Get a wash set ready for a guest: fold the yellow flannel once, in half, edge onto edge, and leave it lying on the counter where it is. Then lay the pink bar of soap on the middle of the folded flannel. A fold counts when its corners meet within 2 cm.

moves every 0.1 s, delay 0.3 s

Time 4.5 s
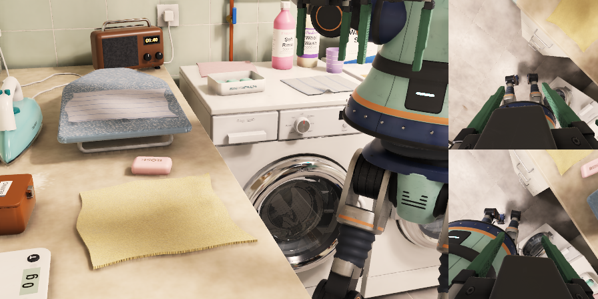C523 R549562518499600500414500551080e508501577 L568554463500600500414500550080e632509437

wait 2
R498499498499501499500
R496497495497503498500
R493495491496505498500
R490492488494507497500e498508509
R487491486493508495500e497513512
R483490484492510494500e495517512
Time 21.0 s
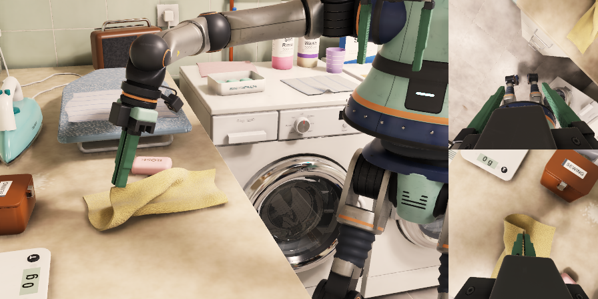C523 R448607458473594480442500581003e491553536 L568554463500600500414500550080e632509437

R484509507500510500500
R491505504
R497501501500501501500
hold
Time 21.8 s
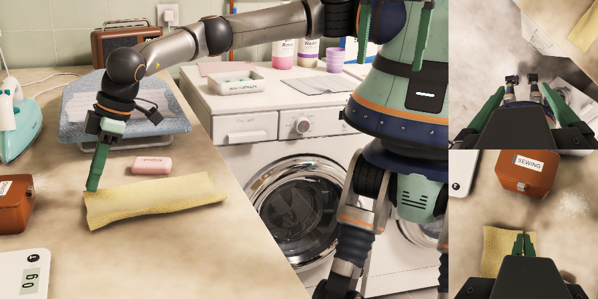C523 R435613466468594489466500594003e492554533 L568554463500600500414500550080e632509437

R496508510
R495510513
R496509511500500500511
R498505507
R499501503500500500526
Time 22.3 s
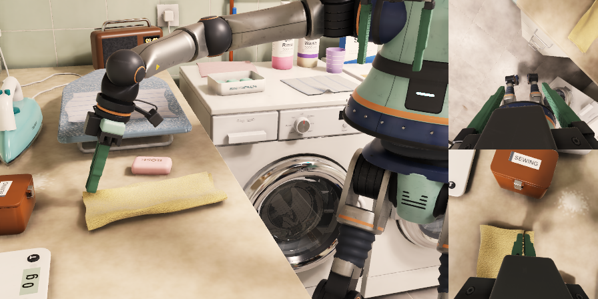C523 R434615468467594489466500594003e492555535 L568554463500600500414500550080e632509437

R499498502
R499496503
R498493504
R498489504
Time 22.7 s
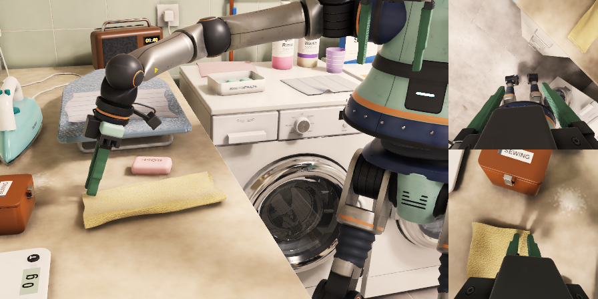C523 R433617472467594488466500594021e491556538 L568554463500600500414500550080e632509437

R499482502
R501478503500501499520
R511478512501505495500
R521481523502509492535
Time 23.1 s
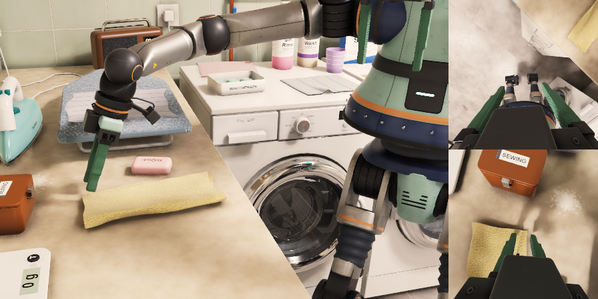C523 R432613473467594488466500594030e490554540 L568554463500600500414500550080e632509437

R525485528502510490500
R526488529502511489524
R527493529502511489500
R527499528503511489507
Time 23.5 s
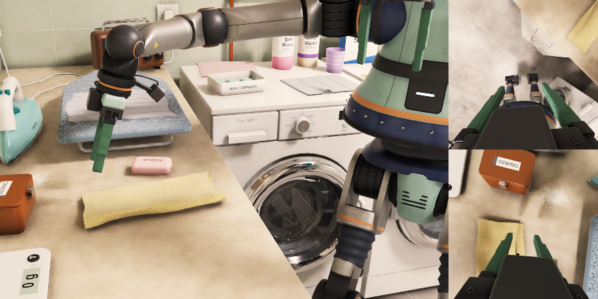C523 R437605478473596491473501596050e490551544 L568554463500600500414500550080e632509437

R527505528503511489500
R526509527502510490500
R521509522501508491500
R515507516501506493500
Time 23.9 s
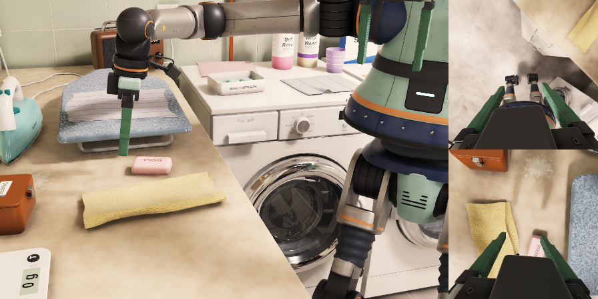C523 R449601490487599497489502599075e489549554 L568554463500600500414500550080e632509437

R508504508
R503501503
hold
hold
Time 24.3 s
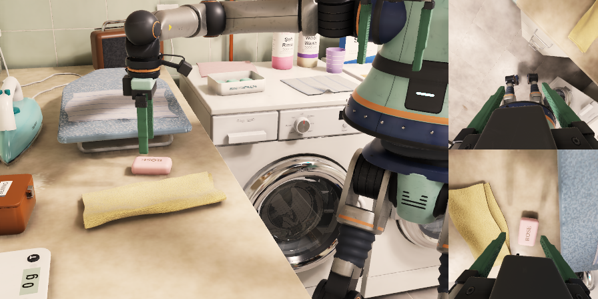C523 R458605500499600500502500600075e490549564 L568554463500600500414500550080e632509437

R500507502500501500500
R500514503
R501520504500501500500
R501523504500501500500
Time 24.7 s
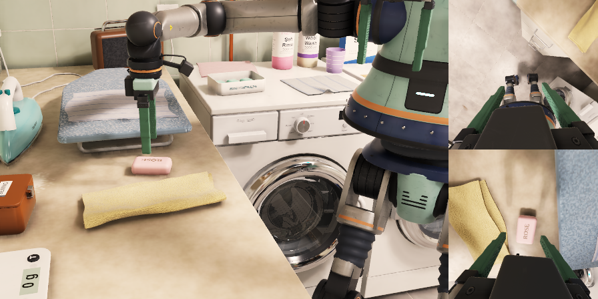C523 R459606501500600500503500600075e490549564 L568554463500600500414500550080e632509437

R500523503
R500520501
R500516500
R501511500
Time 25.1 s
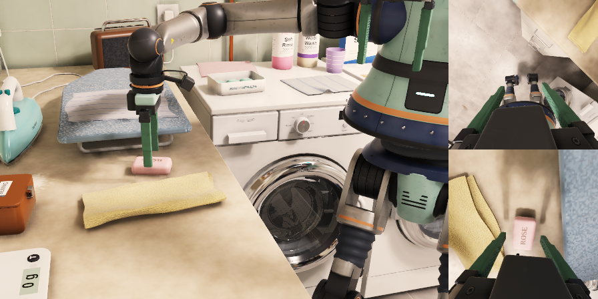C523 R459615502500600500504500600075e491551565 L568554463500600500414500550080e632509437

R500505500
R500502500
hold
R500500500500500499494
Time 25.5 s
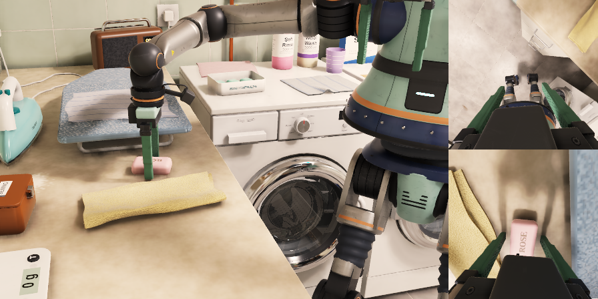C523 R459620502499600500504500600075e491553565 L568554463500600500414500550080e632509437

hold
R500499500500500500494
R500500500500500500494
R500500500500500500494
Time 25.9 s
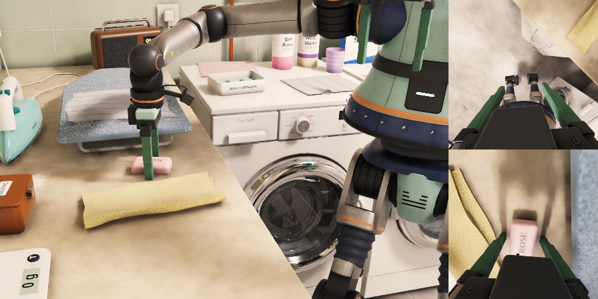C523 R459621503500600500504500600069e491553565 L568554463500600500414500550080e632509437

R500500500500500500494
R500500500500500500494
R500500500500500500494
R500500500500500500494
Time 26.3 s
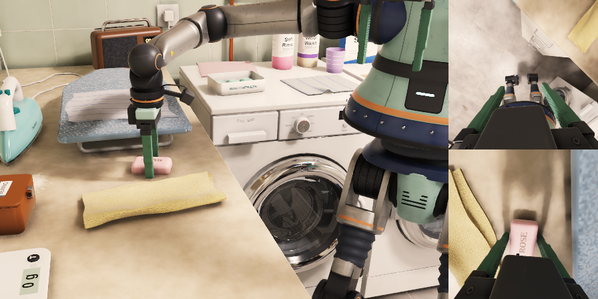C523 R459620502500600500504500600057e491553565 L568554463500600500414500550080e632509437

R500500500500500500494
hold
R500500500500500500494
R500499500
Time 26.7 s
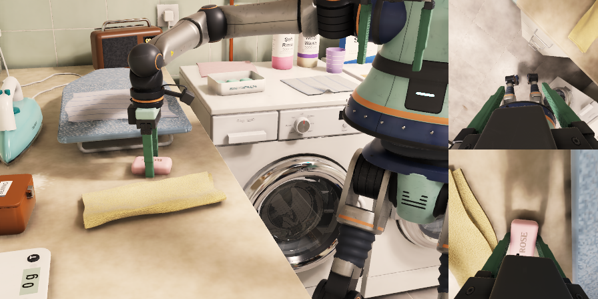C523 R459620502500600500504500600052e491553565 L568554463500600500414500550080e632509437

R500496500
R500492500
R500488500
R500485500
R500486500
R500489500
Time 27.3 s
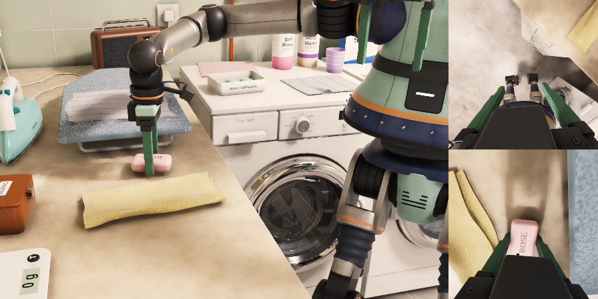C523 R459618503500600500504500600052e491552565 L568554463500600500414500550080e632509437

R500494500
hold
hold
R501494492500498501500e498496493
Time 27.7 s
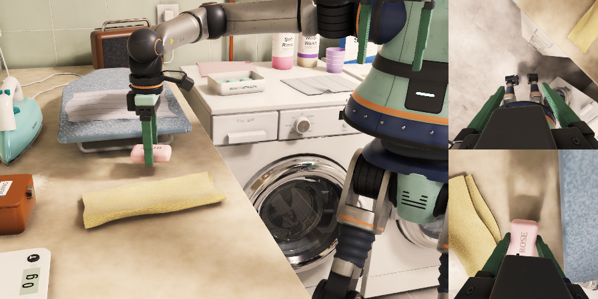C523 R459613502500600500504500600051e491551565 L568554463500600500414500550080e632509437

R502488482500495501500
R504485471500490500500
R505486463500487500500
R506491457500486500500
